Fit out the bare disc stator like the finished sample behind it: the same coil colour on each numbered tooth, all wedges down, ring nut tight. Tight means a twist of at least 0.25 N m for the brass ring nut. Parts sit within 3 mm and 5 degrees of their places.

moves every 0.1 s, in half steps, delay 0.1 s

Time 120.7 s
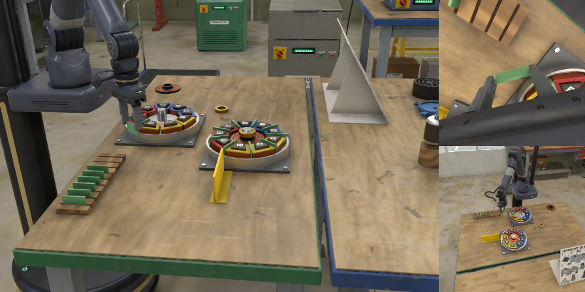C526 R434636577500600499446500584057e400512619

R564496588502572499500
R556500574501564497500
R540506555499548498500
R526510537500530500500
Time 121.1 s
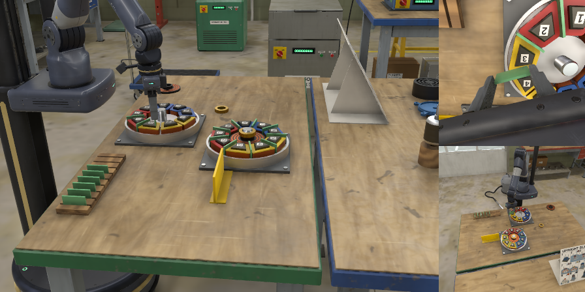C526 R446636593500600499490501599057e406511627

R512508519502516499500
hold
hold
hold
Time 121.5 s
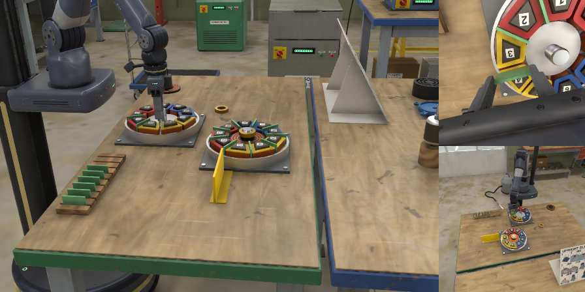C526 R448638596500600500497500600057e408512627

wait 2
R497506499
R497512499
R497518499
R498522501
